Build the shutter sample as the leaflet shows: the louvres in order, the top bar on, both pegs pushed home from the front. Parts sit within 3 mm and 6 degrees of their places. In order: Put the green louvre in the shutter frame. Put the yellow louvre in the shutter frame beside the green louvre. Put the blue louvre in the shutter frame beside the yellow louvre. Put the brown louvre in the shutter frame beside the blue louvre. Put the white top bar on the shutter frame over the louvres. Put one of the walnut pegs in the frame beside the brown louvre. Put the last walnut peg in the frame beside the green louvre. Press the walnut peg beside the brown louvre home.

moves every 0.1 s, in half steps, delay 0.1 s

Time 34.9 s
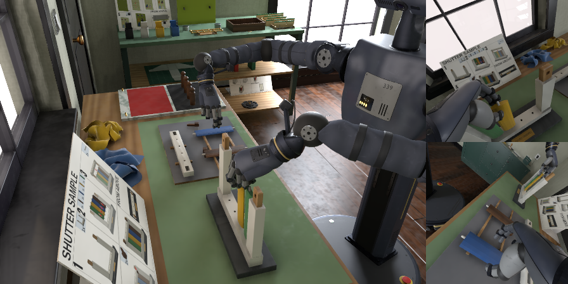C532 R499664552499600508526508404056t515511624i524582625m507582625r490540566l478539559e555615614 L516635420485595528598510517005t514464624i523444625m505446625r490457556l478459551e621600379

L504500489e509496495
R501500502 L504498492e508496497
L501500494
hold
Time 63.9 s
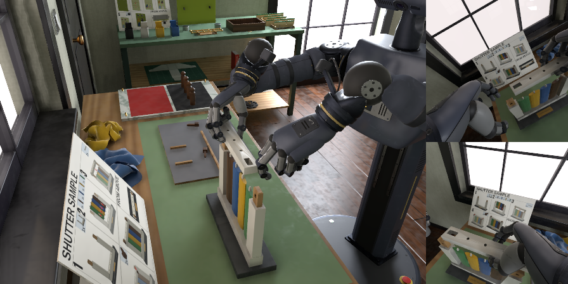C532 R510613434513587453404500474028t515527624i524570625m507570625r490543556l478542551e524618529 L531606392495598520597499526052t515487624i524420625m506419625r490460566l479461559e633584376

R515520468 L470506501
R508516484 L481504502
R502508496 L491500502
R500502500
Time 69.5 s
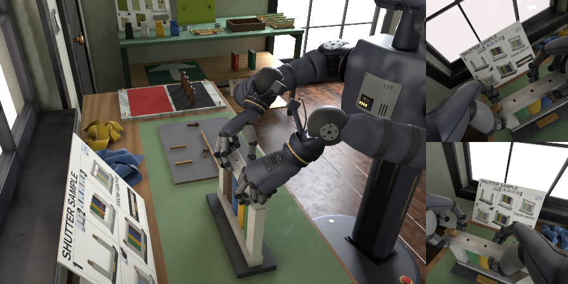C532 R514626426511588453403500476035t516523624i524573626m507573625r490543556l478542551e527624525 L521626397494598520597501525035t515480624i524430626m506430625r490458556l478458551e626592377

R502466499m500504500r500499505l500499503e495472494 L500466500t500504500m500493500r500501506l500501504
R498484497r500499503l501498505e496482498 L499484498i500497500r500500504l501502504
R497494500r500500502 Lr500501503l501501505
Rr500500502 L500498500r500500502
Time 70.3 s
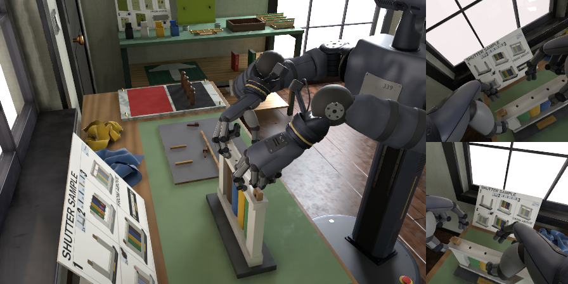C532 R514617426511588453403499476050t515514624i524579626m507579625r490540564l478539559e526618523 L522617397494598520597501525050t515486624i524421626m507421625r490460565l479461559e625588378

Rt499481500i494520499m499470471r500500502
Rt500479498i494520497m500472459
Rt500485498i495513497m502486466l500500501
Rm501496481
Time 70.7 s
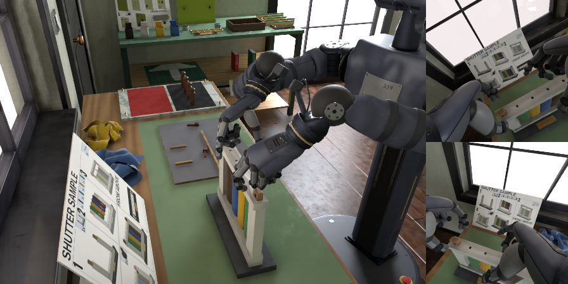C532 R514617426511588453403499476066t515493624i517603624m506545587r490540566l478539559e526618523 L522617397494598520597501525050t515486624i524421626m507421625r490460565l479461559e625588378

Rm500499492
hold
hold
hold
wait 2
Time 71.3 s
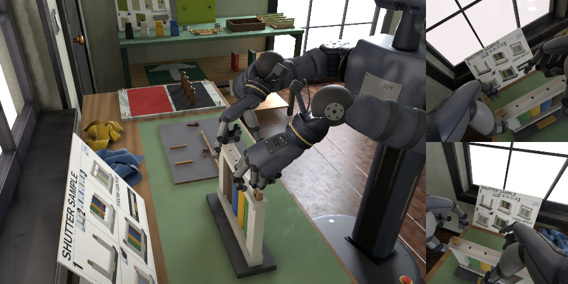C532 R514617426511588453403500476072t515488623i515606623m506543574r490540566l478539560e526618523 L522617397494598520597501525050t515486624i524421626m507421625r490460565l479461559e625588378

hold
R509500508t501501500i500496501 L510500497
R520500520t501509501i500484502 L527498492497500500500
R531498537498496501500t500515501i500482501 L551494488493500498500
R539498553498490501500t500515501i500486501 L572492485490498497500
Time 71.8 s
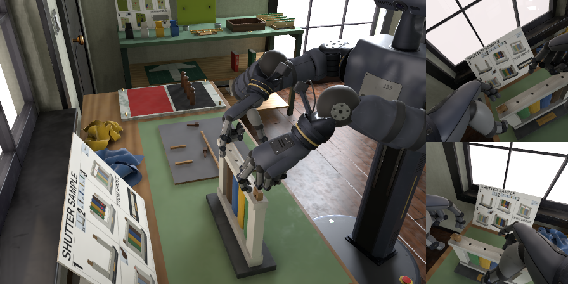C532 R517617429511587453403499476060t516494624i515594625m506543574r490540566l478539560e526619524 L526617396494598519597501525050t515486624i524421626m507421625r490460565l479461559e628588377

R533502571498478504500t500513500i500488500 L589492481489498496500e578490477
R517506580496466505500t500513500i500487500 L601490480489500496500
R498510585495450506500t500513500i500489500 L604490477488500494500
R481512586493438508500t500511500i500493500 L604490477488500494500
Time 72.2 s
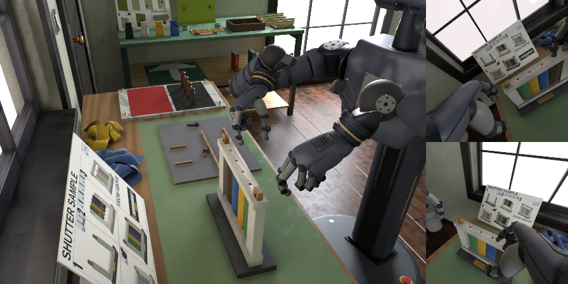C532 R523618444517587454410495457033t515512624i515577625m506543574r490540566l478539560e524624539 L546615391496599510597501526050t515486624i524421626m507421625r490460565l479461559e644587372

R472514588492434509500t500509500i500495500 L595492479488500494500
R471516586493434511500t500499500 L585494482489500496500
R471516586493434511500t501509498i501486497m500500498r500500498l501500498 L560494486492500496500
R474514587492432509500t500501500i500499500m501500500r500499500l501500500 L537496489
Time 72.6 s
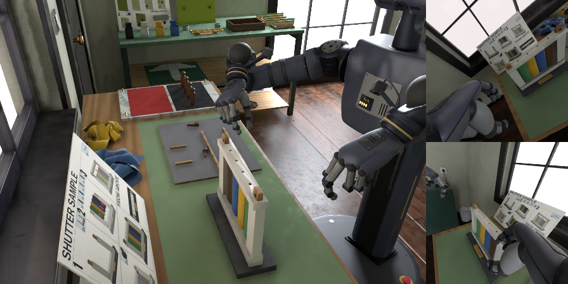C532 R519622464532587462442486420022t515520624i516571625m506543574r490540566l478539560e527630564 L566614386499600501596501526050t515486624i524421626m507421625r490460565l479461559e663589370

R474516587491432507500t501512498i501491498m500500499r500500499l500500499 L516498495
R474516587490434510500t499500501i499505501m500500501r500500501l500500501
R472520585491434512500t500505499i500496499m500501500r500501500l500500499
R470528579493432513500t499496501i499505501m500500501r500500501l500500501
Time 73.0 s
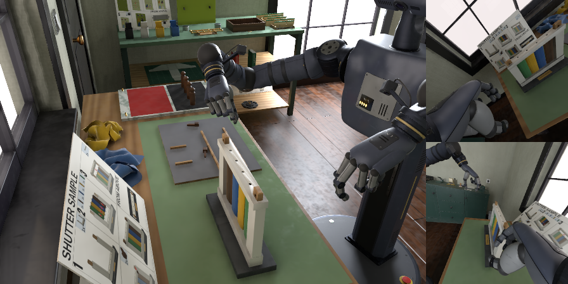C532 R513625483541588474489477403012t516527624i516565625m506543573r490540565l479539559e531632574 L569613385500600500596500526050t515486624i524421626m507421625r490460565l479461559e667589370

R468540566495434516500i499504501
R467550556495436519500
R467560546497434522500e483476472
R465566540497436525500e480458480
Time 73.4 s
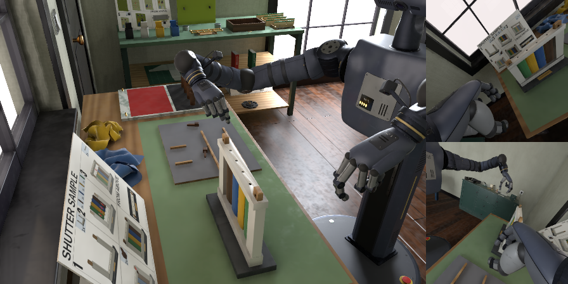C532 R507635498538592489539474412016t515525624i515569626m506543574r490540566l478539560e529632570 L569613385500600500597500526050t515486624i524421626m507421625r490460565l479461559e667589370

R462568540495438526500e482458484
R465570540495438526500e483458485
R464570541495436529500e487462487
R462570542494438528500e491470489
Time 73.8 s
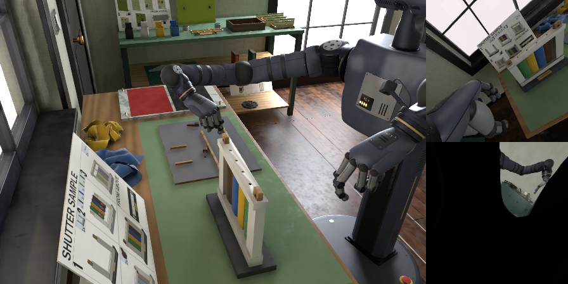C532 R498650507521598500579483442017t515525624i515569626m506543574r490540566l478539560e526623567 L569613385500600500597500526050t515486624i524421626m507421625r490460565l479461559e667589370

R467564539494444525500e491474492
R470554533496452521500e492476493
R477536523497466515500e498486497
R487520513497480510500e496490498
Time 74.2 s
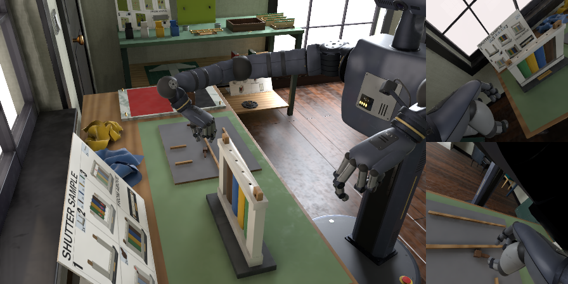C532 R490664516504600501597497478017t515525624i515569626m506543574r490540566l478539560e524617565 L569613385500600500597500526050t515486624i524421626m507421625r490460565l479461559e667589370

R495510506499490506500
hold
hold
hold
R500506500
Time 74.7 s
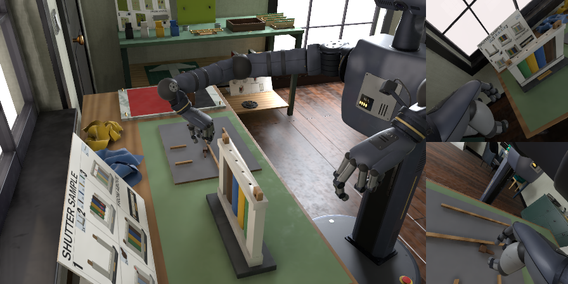C532 R489665517500600501599500484017t515525624i515569626m506543574r490540566l478539560e524616565 L569613385500600500597500526050t515486624i524421626m507421625r490460565l479461559e667589370

R499516498
R499528496500498500500
R499536496498498501500
R500534497
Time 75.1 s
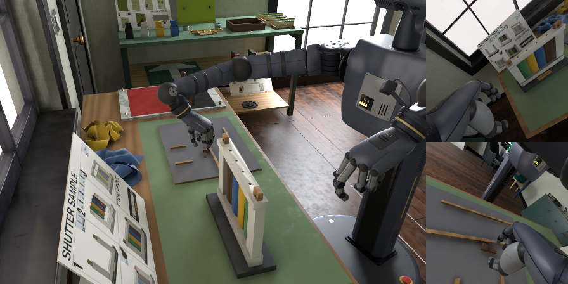C532 R489670516500600501599500485017t515525624i515569626m506543574r490540566l478539560e524617564 L569613385500600500597500526050t515486624i524421626m507421625r490460565l479461559e667589370

R500530500
R500520500
R501512502
R499506506
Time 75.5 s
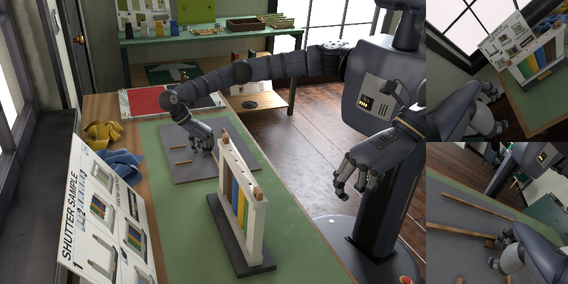C532 R489676516500600500599500485017t515525624i515569626m506543574r490540566l478539560e524620563 L569613385500600500597500526050t515486624i524421626m507421625r490460565l479461559e667589370

R495500509
R489502511
R484504512
R483504511500498500500
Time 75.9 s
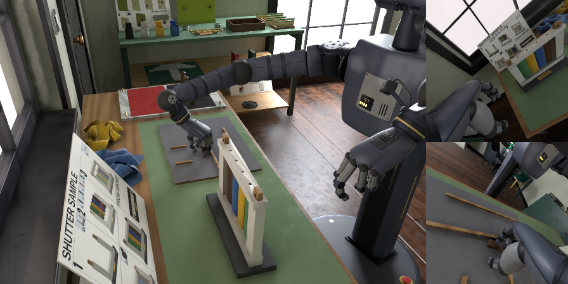C532 R487676518500600500599500485017t515525624i515570626m506543574r490540566l478539560e524620563 L569613385500600500597500526050t515486624i524421626m507421625r490460565l479461559e667589370

R480504510
R482504509i501498500
R486504508i501497499
R491498505
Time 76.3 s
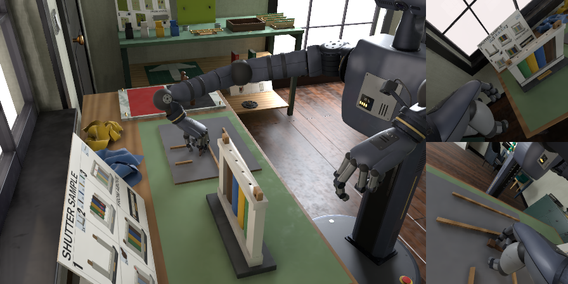C532 R484676520501600500599499486018t515524624i515571626m506543574r490540566l478539560e523619560 L569613385500600500597500526050t515486624i524421626m507421625r490460565l479461559e667589370

R497490502
R506476505 L500500500
R513466510500498500500i499501501
R515468516500496500500e501480530
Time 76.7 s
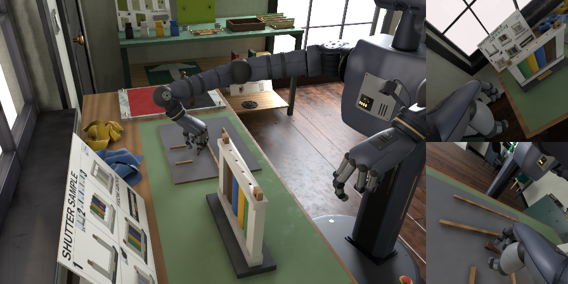C532 R484673521500600500599500486016t515525624i516568625m506543574r490540566l478539560e523618561 L569614385500600500597500526050t515486624i524421626m507421625r490460565l479461559e667589370

R514478517500496500500e502480529
R509490511500496500500e499486516
R504498505e499490506
Re501498502
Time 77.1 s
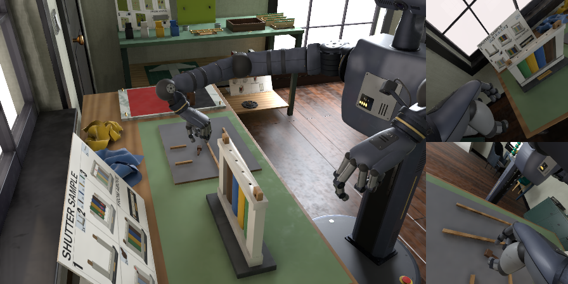C532 R486669524500600500599500489017t515524624i515570626m506543574r490540566l478539560e524615567 L569613385500600500597500526050t515486624i524421626m507421625r490460565l479461559e667589370

R500498500
hold
hold
R500506500
R500512500
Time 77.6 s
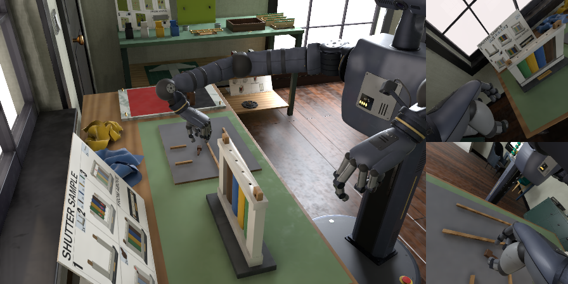C532 R486669524500600500599500489017t515524624i515570626m506543574r490540566l478539560e524614567 L569613385500600500597500526050t515486624i524421626m507421625r490460565l479461559e667589370

R501520502
R501524502499498498500t500504500i500495500
R500526500t501505499i501494499l501500499
R499522498t500503500i500496500l501500500
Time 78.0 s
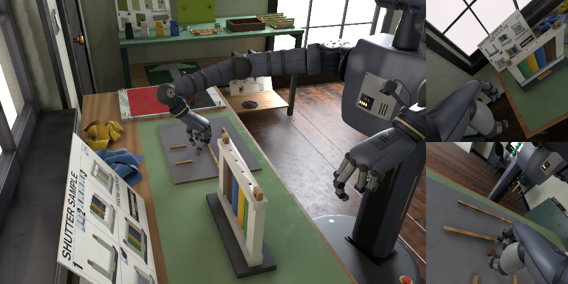C532 R486673524501600500599499490014t515526624i515567626m506543574r490540566l478539560e524616566 L569613385500600500597500526050t515486624i524421626m507421625r490460565l479461559e667589370

R500516500t500504499i500494499
R501510502t501508498i501491497m500500497r500500497l500500498
Rt500503500i501495500m500501500r499500500l499500500
R498502501t500496501i500502501m500500501r500500501
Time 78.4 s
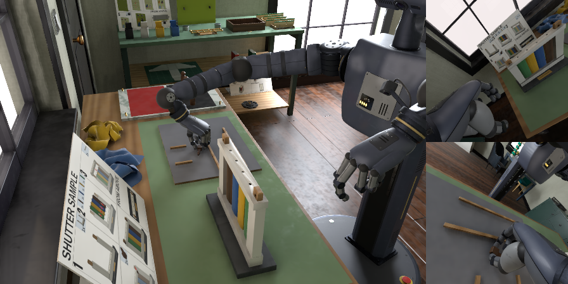C532 R487676524501600500599499490005t515532623i516560624m506543573r490540565l479539559e524618565 L569613385500600500597500526050t515486624i524421626m507421625r490460565l479461559e667589370

Rt500502499i500498499m500500501r500500501
Rt501510497i501492497m500500497r500500497l501501497
Rt501516496i502486495l501501497
R500500500t501514496m500500497r500500497
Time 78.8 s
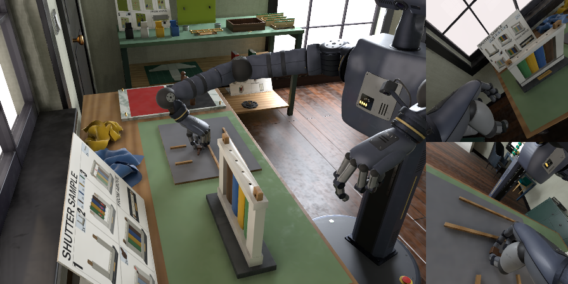C532 R486676524501600500599499490004t515532623i516559624m506544572r490540564l478540558e524618565 L569613385500600500597500526050t515486624i524421626m507421625r490460565l479461559e667589370

R500492500m500500497r500500497l501501498
R502480499500502500500m500500497l501501498
R509456493500506500500m500500497r500500497l500500498
R521438484500512500500m500500497r500501497l500500498
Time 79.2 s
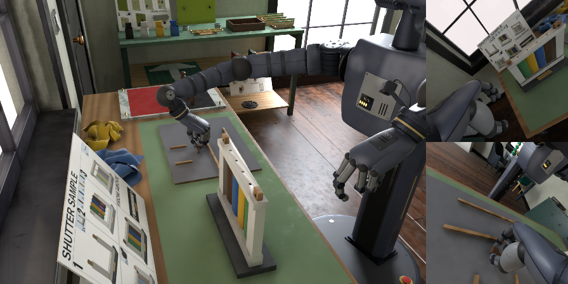C532 R487673524500600500599500489003t515533623i516559624m506544568r490540561l479541555e524617566 L569614385500600500597500526050t515486624i524421626m507421625r490460565l479461559e667589370

R537428469500522500500e502472532
R550424456500532500500m500500497r500501498l500501498
R562422446500540500500
R571418442499544498500
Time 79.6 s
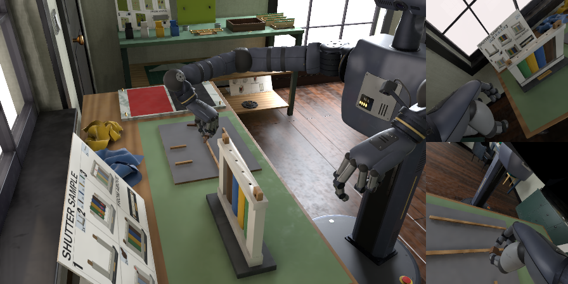C532 R495657516500600500595500470004t515533623i516559624m507544565r490541558l478541553e525612573 L569613385500600500597500526050t515486624i524421626m507421625r490460565l479461559e667589370

R576414438499546498500m500501498r500501499l500500499
R575414437499548498500
R570420430500548497500e502472509
R563426421499548498500r500501499e496470495
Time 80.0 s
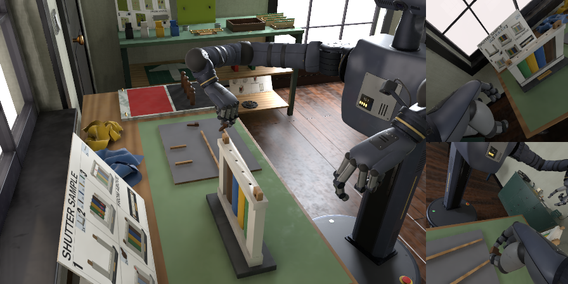C532 R511639502500600501579501439004t515533623i516559624m507545563r490542557l478542551e527608580 L569613385500600500597500526050t515486624i524421626m507421625r490460565l479461559e667589370

R552438404499548498500e488474471
R545450392499546498500e481478449
R537458385499546498500e480476435
R531464387499546498500e483472432
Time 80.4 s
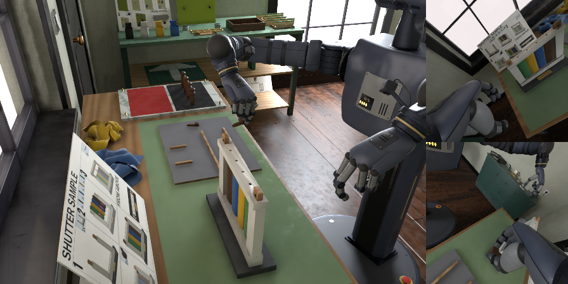C532 R522626481501600501553500415004t515533623i516559624m507545563r490543556l478542551e525602574 L569613385500600500597500526050t515486624i524421626m507421625r490460565l479461559e667589370

R520472398497538500500e487472434
R506482417498530501500e492474441
R489494443498520501500e495488458
R476506466498510501500
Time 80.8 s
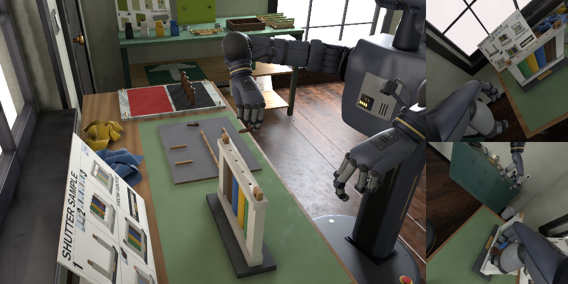C532 R526621460501600501529500404004t515533623i516559624m507545563r490543556l478542551e522595559 L569614385500600500597500526050t515486624i524421626m507421625r490460565l479461559e667589370

R475508481
R482506494
R492504499
hold
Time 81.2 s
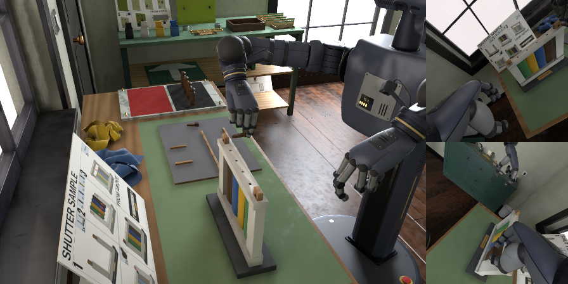C532 R521622457501600500526500404004t515533623i516559624m507545563r490543556l478542551e521596555 L569613385500600500597500526050t515486624i524421626m507421625r490460565l479461559e667589370

R500500500
hold
R500500500500502500500
R499502498
R496502498500502503500
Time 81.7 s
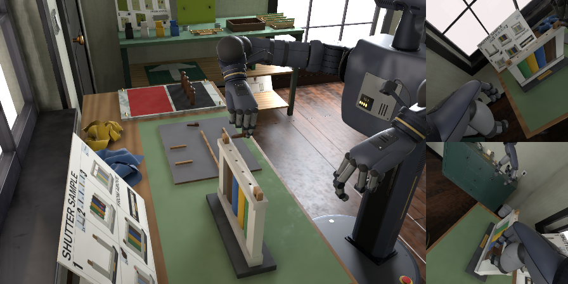C532 R521622457501600500525500403004t515533623i516559624m507545563r490543556l478542551e521596555 L569613385500600500597500526050t515486624i524421626m507421625r490460565l479461559e667589370

R493504498
R493506498500502503500
R496508498498502504500
R496506498
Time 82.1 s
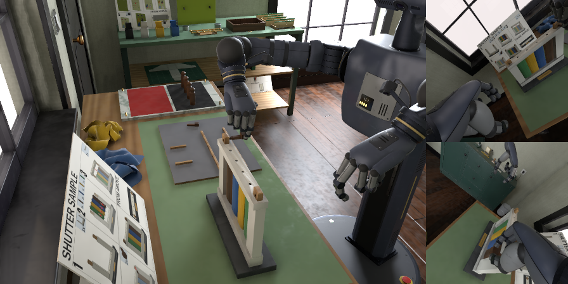C532 R520623456499600500524500403004t515533623i516559624m507545563r490543556l478542551e521596555 L569613385500600500597500526050t515486624i524421626m507421625r490460565l479461559e667589370

R494502499498502501500
R493502498
R490500497
R490500497
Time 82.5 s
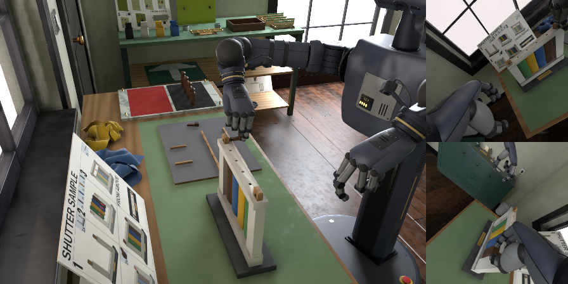C532 R518624456498600499523499403004t515533623i516559624m507545563r490543556l478542551e521597555 L569613385500600500597500526050t515486624i524421626m507421625r490460565l479461559e667589370

R490500497
R489500499
R490498500
R493500498
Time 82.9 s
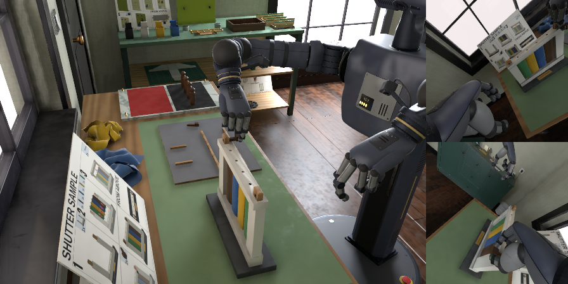C532 R516624455498600499523499403004t515533623i516559624m507545563r490543556l478542551e521597554 L569613385500600500597500526050t515486624i524421626m507421625r490460565l479461559e667589370

R496500498
hold
hold
R497500500
R496500498
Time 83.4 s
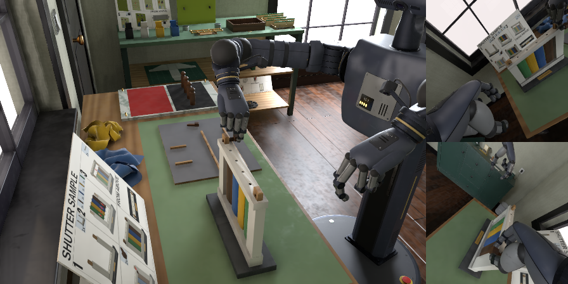C532 R515624455498600499523499403004t515533623i516559624m507545563r490543556l478542551e521597553 L569613385500600500597500526050t515486624i524421626m507421625r490460565l479461559e667589370

R490500497
R488500497
R486500495
R485500494
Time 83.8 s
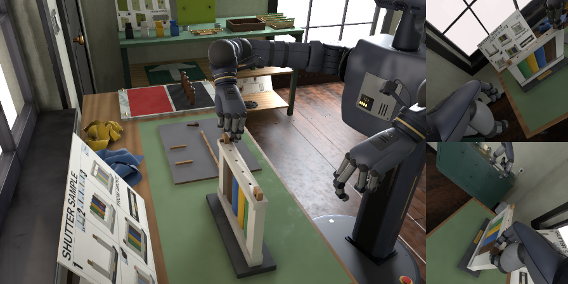C532 R513624455498600499523499403004t515533623i516559624m507545563r490543556l478542551e521597553 L569613385500600500597500526050t515486624i524421626m507421625r490460565l479461559e667589370

R488498497
R492498499
R497500500
R500500500
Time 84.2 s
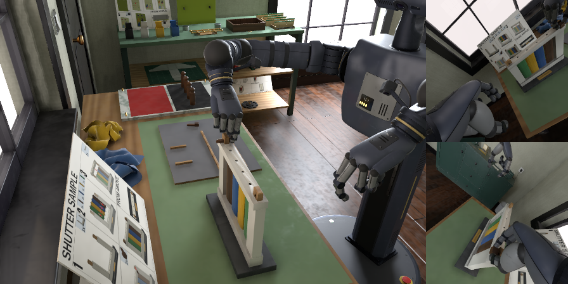C532 R511624454498600499523499403004t515533623i516558624m507545563r490543556l478542551e521597551 L569613385500600500597500526050t515486624i524421626m507421625r490460565l479461559e667589370

R501500502
R503500500t501510497i501491497
Rt501503499i501497499
R503498500t500499500i500501500
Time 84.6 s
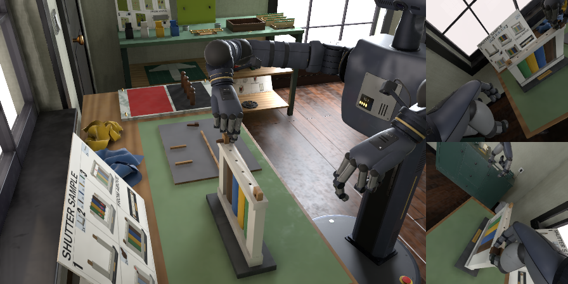C532 R511624454498600499523499403004t515533623i516559624m507545563r490543556l478542551e521597551 L569613385500600500597500526050t515486624i524421626m507421625r490460565l479461559e667589370

R504492502t500498500i500502500
R507482502t500497500i500503500
R519472508t500496500i500504500e502478509
R532466515t500496500i499506500m500499505r500500503l500499501e502478516
